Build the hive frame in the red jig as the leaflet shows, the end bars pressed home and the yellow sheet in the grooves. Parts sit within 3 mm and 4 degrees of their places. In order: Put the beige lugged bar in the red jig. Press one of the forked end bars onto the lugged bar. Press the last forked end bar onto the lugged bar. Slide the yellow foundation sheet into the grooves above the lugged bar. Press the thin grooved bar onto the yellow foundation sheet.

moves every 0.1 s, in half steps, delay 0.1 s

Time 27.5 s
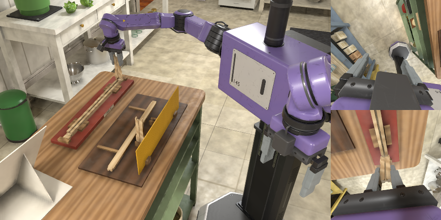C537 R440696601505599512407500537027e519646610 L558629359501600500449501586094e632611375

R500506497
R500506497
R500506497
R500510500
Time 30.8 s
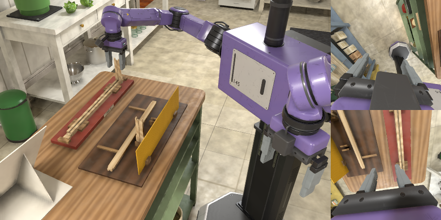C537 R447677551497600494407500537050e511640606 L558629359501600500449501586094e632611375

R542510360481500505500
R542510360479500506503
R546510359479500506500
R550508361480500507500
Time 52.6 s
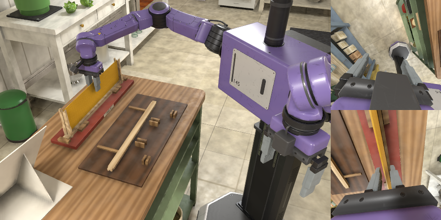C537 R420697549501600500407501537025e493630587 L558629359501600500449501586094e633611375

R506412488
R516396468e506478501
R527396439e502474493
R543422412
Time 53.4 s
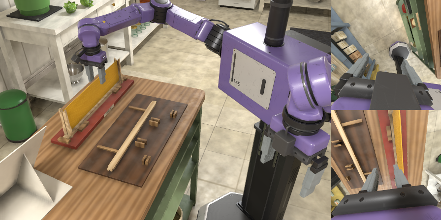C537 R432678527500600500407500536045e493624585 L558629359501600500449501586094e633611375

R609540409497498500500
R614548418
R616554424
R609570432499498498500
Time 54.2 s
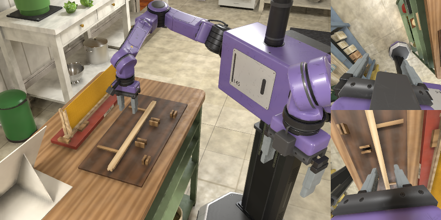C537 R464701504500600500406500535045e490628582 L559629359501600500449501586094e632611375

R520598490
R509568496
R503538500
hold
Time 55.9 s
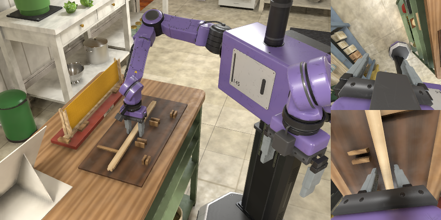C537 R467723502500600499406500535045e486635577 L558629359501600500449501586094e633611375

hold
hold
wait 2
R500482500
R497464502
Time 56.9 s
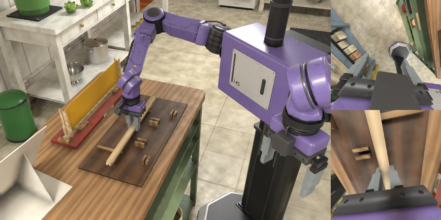C537 R465713504500600499406500534022e489632582 L558629359501600500449501586094e632611375

R437400566
R424414575
R415428583502502499500
R410440586
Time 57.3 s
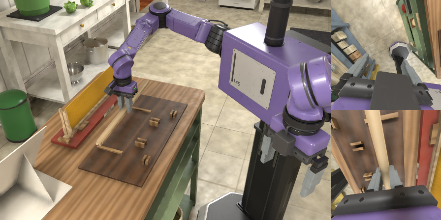C537 R455697514500600499406501535022e494630589 L559629359501600500449501586094e633611375

R407450589504502499500
R406458592
R404462596503502500500
R406466597503502500500
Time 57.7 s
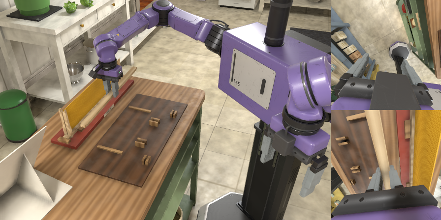C537 R440689528501600500406501535022e496628590 L558629359501600500449501586094e633611375

R407468596
R412472590503502500500
R429482572
R449494552
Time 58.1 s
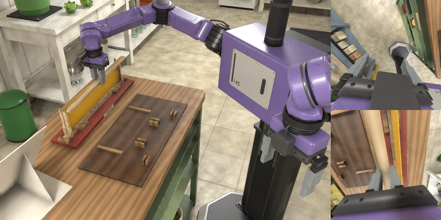C537 R425684544501600500407501536022e494626588 L558629359501600500449501586094e633611375

R470504530
R485510514
R495510506
R500510503
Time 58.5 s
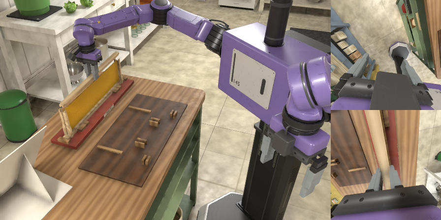C537 R420684549501600501407501537022e493626587 L558629359501600500449501586094e633611375

hold
R500504500
hold
hold
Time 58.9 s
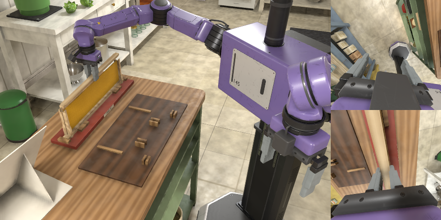C537 R420686549501600501407501537022e493627587 L558629359501600500449501586094e633611375

hold
R500500500
R500504500
R498506501
R498510501
R498510501
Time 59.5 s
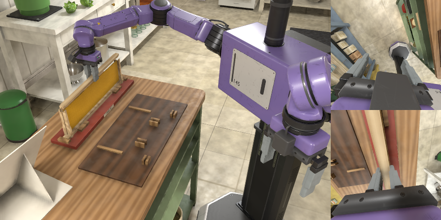C537 R420686549501600501407501537022e493627587 L558629359501600500449501586094e633611375

R498512501
R501510502
R500508500
R500506497
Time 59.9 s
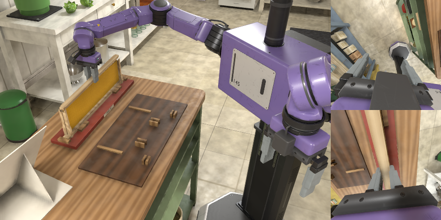C537 R420688549501600501407501537022e493627587 L558629359501600500449501586094e633611375

R498506497
R499506498498500501500
R500508500
R503508500497500502500
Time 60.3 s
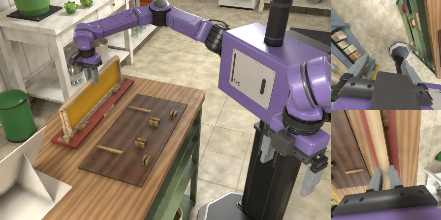C537 R419689549501600501407500537022e493628587 L558629359501600500449501586094e633611375

R503510500
R501508502
R500506500
hold
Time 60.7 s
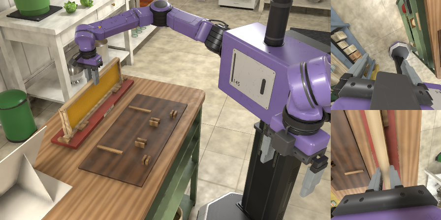C537 R420691549500600500407500537022e493628588 L558629359501600500449501586094e633611375

hold
hold
hold
R500498500499500498514
R498496501499500498512
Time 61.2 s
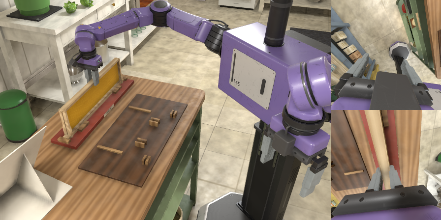C537 R420691549500600500407500537023e493628588 L558629359501600500449501586094e633611375

R498480501
R498466501
R500460500
R502466499
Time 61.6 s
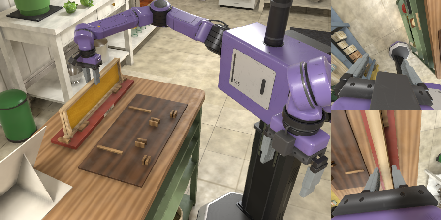C537 R419688549501600499407501537034e493627587 L558629359501600500449501586094e633611375

R501480502
R500492500500500500465
R498504501
R500512500
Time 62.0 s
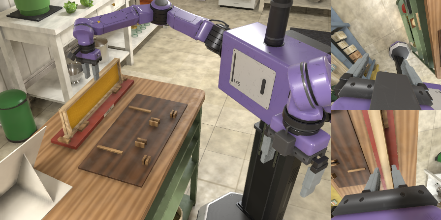C537 R420684549500600499407501537004e494627587 L559629359501600500449501586094e633611375

R500518500
R502524499
R502524499
R502522499
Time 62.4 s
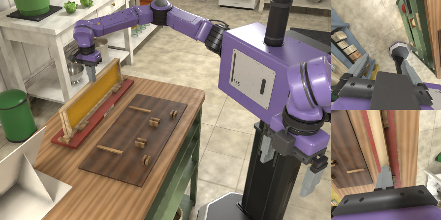C537 R420687549501600499407501537000e493627587 L558629359501600500449501586094e633611375

hold
hold
hold
hold
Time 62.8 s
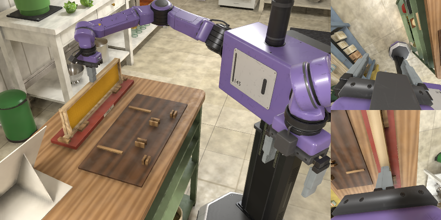C537 R420687549500600499407500537000e493627587 L559629359501600500449501586094e633611374

R498470501
R498426501499500498520
R496394498
R500390497500500500540e500470490
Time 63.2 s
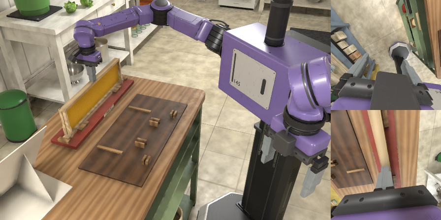C537 R419682549500600499407501537012e494625587 L558629359501600500449501586094e633611375

R503412498
R502438499
R498466501
hold
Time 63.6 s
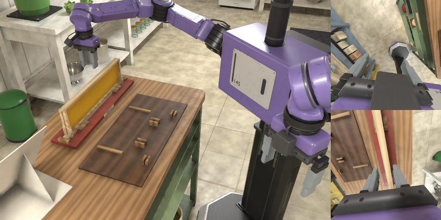C537 R420668548500600499407500537040e494622586 L559629359501600500449501586094e633611375

hold
hold
hold
hold
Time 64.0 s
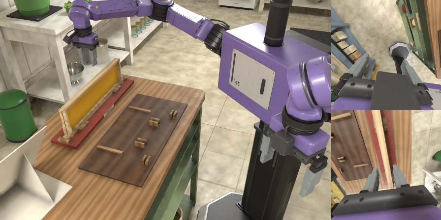C537 R419667549500600499407501537040e494621585 L558629359501600500449501586094e633611375

hold
hold
hold
hold
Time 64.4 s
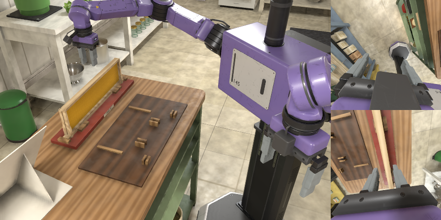C537 R419667549500600499407501537040e494621585 L558629359501600500449501586094e633611375

hold
hold
hold
hold
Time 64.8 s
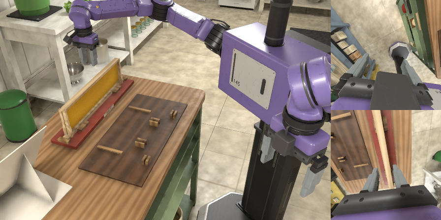C537 R419667549500600499407501537040e494621585 L558629359501600500449501586094e633611375

hold
hold
hold
hold
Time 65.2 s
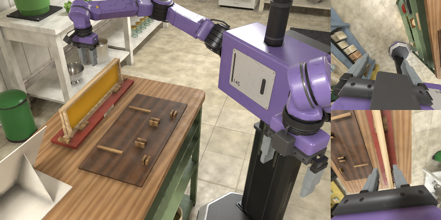C537 R419667549500600499407501537040e494621585 L558629359501600500449501586094e633611375

done
